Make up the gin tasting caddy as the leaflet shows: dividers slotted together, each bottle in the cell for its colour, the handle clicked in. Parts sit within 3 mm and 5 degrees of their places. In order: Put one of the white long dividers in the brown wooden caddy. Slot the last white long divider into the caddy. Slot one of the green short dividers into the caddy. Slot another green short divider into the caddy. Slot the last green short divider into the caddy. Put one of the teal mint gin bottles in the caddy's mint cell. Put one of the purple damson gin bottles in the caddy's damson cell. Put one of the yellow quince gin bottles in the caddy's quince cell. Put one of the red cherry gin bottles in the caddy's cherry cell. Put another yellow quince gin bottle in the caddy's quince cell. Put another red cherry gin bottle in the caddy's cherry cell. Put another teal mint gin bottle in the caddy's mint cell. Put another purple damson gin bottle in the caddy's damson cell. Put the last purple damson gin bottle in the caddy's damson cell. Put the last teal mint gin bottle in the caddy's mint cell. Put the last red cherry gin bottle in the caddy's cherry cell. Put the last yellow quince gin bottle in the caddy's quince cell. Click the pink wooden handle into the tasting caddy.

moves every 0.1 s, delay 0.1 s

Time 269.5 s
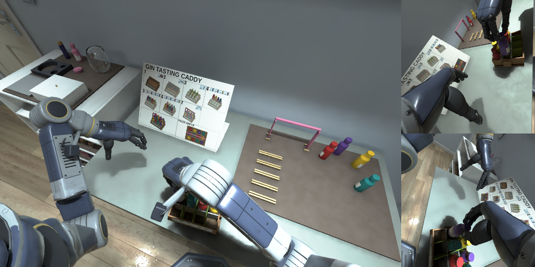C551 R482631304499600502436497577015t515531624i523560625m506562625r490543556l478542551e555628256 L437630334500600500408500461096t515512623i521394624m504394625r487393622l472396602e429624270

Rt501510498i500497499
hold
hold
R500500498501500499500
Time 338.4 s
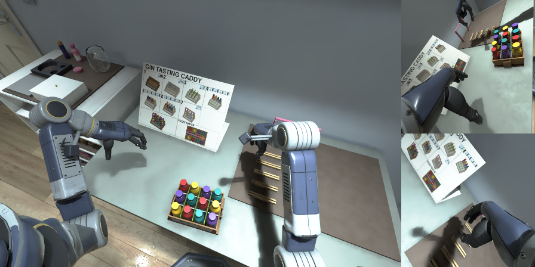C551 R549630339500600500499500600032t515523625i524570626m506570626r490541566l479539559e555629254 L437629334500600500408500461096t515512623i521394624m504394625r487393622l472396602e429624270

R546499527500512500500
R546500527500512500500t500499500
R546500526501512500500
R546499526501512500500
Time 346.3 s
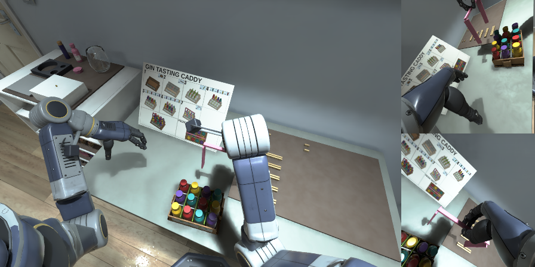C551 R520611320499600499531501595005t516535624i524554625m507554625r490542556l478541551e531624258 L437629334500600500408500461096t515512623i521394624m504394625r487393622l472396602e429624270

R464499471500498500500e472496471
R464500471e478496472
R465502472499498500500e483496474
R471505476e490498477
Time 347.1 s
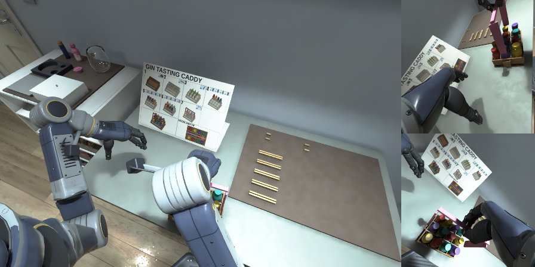C551 R497615302500600498527502596005t516535624i524554625m507554625r490542556l478541551e518623237 L437629334500600500408500461096t515512623i521394624m504394625r487393622l472396602e429624271

R500508499
R500504499i498492497m498489494r499501500
R500502499
hold
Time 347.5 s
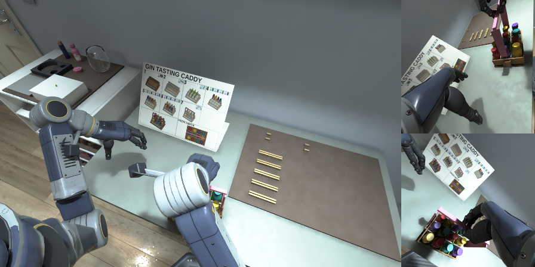C551 R496619302499600498527502596005t516535624i524555625m506554625r490542556l478541551e521624235 L437629334500600500408500461096t515512623i521394624m504394625r487393622l472396602e429624271

hold
R501499499
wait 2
R502499499
hold
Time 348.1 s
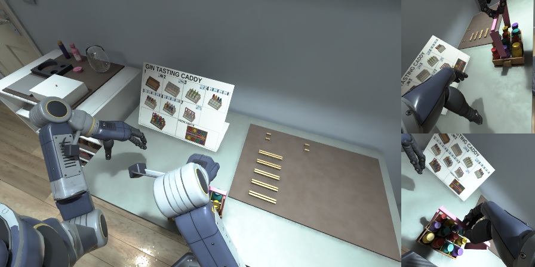C551 R496619302500600498527502596005t516535624i524555625m504553625r489543556l478541551e521624235 L437629334500600500408500461096t515512623i521394624m504394625r487393622l472396602e429624271

Rt500519493i498491496
hold
hold
R500501499501499500500
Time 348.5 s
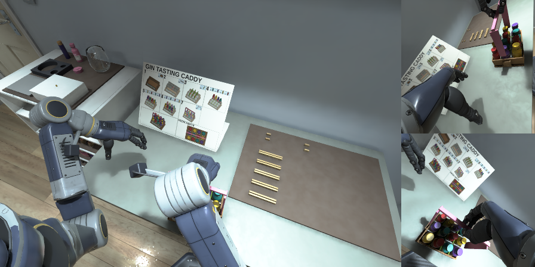C551 R496619302499600498527502596005t515535624i523555625m504553625r489543556l478541551e521624235 L437629334500600500408500461096t515512623i521394624m504394625r487393622l472396602e429624271

R500503498501498500500
R499506498501496499500
R498508498501495499500
R499509498502495499500
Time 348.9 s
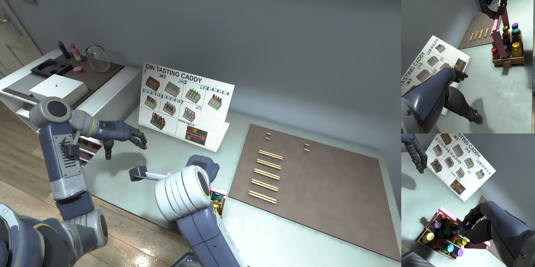C551 R496621302500600499524501597005t515535624i523555625m504553625r489543556l478541551e523625235 L437629334500600500408500461096t515512623i521394624m504394625r487393622l472396602e429624271

R499508498502496500500
R500506498
R500505499
R500504499
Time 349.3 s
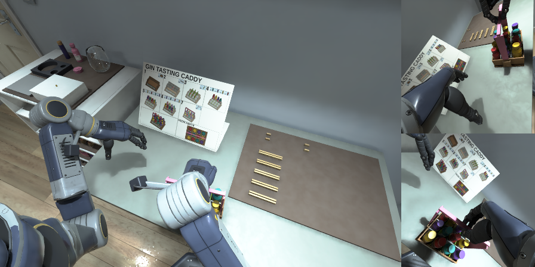C551 R495624302501600501518499598005t515535624i523555625m504553625r489543556l478541551e528627234 L437629334500600500408500461096t515512623i521394624m504394625r487393622l472396602e429624271

R501502499
hold
hold
R500500499500500499500
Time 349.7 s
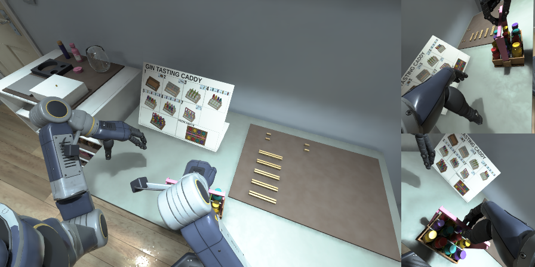C551 R495626302501600501518499598005t515535624i523555625m504553625r489543556l478541551e529627233 L437629334500600500408500461096t515512623i521394624m504394625r487393622l472396602e429624271

R500501499499501499500
R500503499499501499500
R500503499499501498500t499519493m501489494
R501502499
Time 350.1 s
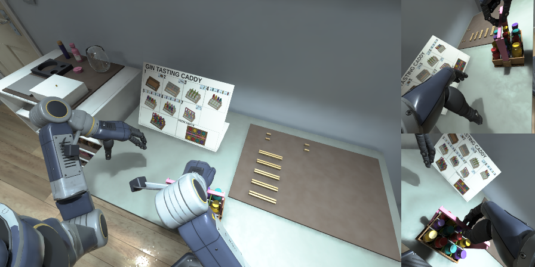C551 R495627302503600499519500598005t515535624i523555625m504553625r489543556l478541551e528627234 L437629334500600500408500461096t515512623i521394624m504394625r487393622l472396602e429624271

R503501499
R504502498
R504502498501500501500
R503502498501500502500
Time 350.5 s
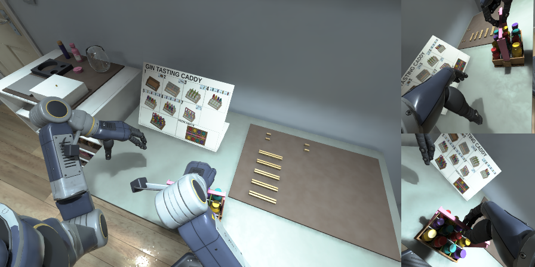C551 R496628302504600499520500598005t515535624i523554625m507554625r489543556l478541551e529628233 L437629334500600500408500461096t515512623i521394624m504394625r487393622l472396602e429624271

R503502498500500502500
R503501499500500502500
hold
R501500499
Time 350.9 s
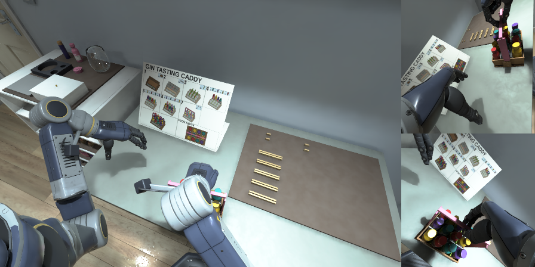C551 R496629302501600500520500598005t515535624i523554625m507554625r489543556l478541551e531628233 L437629334500600500408500461096t515512623i521394624m504394625r487393622l472396602e429624271

hold
hold
hold
hold
hold
hold
hold
hold
hold
hold
hold
Rt501519493i499492497
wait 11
R501500499500501500500
R501500499500502500500
R500500499500503500500
R500501499500503500500
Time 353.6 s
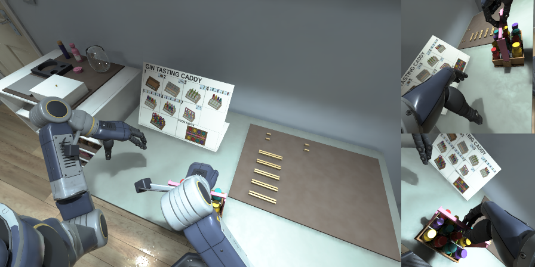C551 R496629302501600500521500598005t515535624i524554625m507554625r489543556l478541551e531628233 L437629334500600500408500461096t515512623i521394624m504394625r487393622l472396602e429624271

hold
hold
hold
R501500499
R502502499
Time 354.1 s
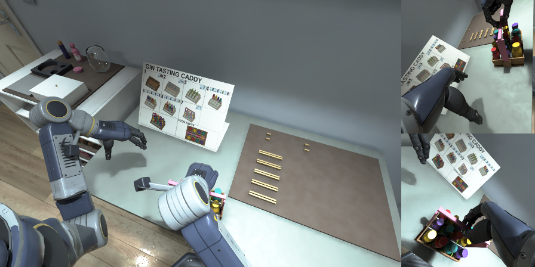C551 R496629302501600499524500597005t515535624i524554625m507554625r489543556l478541551e531628233 L437629334500600500408500461096t515512623i521394624m504394625r487393622l472396602e429624271

R502503499
R501503499
R501503498
R501503498
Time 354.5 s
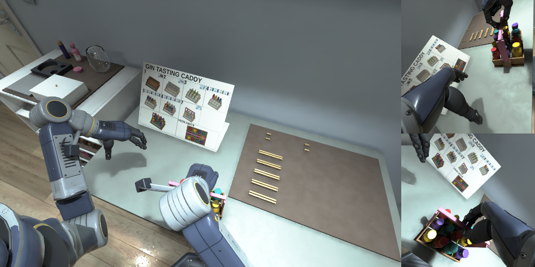C551 R496631302501600499524500597005t515535624i524554625m507554625r489543556l478541551e532629233 L437629334500600500408500461096t515512623i521394624m504394625r487393622l472396602e429624271

hold
hold
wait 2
R501501499
R500503499
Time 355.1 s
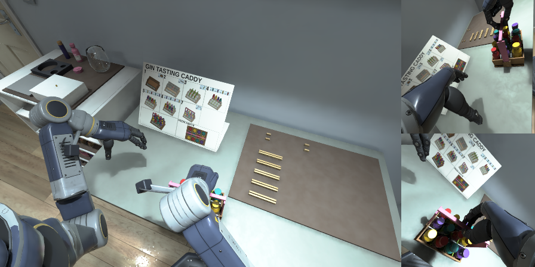C551 R496631302501600499524500597005t515535624i524554625m507554625r489543556l478541551e533629233 L437629334500600500408500461096t515512623i521394624m504394625r487393622l472396602e429624271

R500505499
R500505499t502519493m499488493
R501505499
R501505498
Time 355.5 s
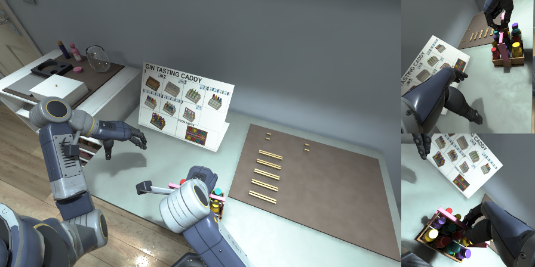C551 R496634302501600499524500597005t516534624i524554625m508553625r489543556l478541551e534629232 L437629334500600500408500461096t515512623i521394624m504394625r487393622l472396602e429624271

R500505499
R500505499
R501505499
R501505499
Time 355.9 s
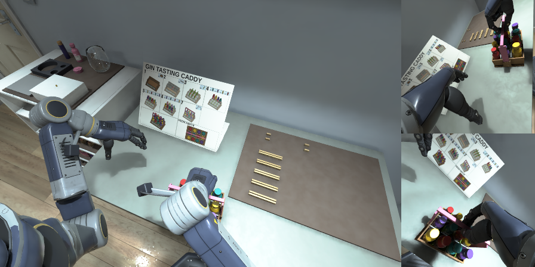C551 R496636301501600499524500597005t516534624i524554625m509553624r489543556l478541551e536630232 L437629334500600500408500461096t515512623i521394624m504394625r487393622l472396602e429624271

R501504499
R501503499
hold
hold
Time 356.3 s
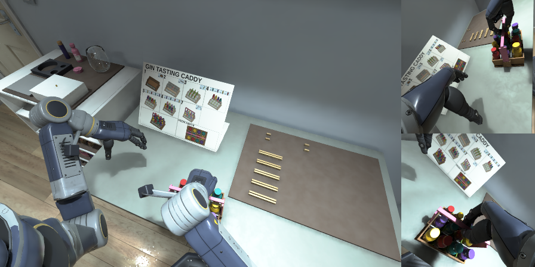C551 R496638302501600499524500597005t516534624i524554625m509553624r489543556l478541551e538630232 L437629334500600500408500461096t515512623i521394624m504394625r487393622l472396602e429624271

R500501499
R500502499
R500503499
R500503499
R500504499i498494498
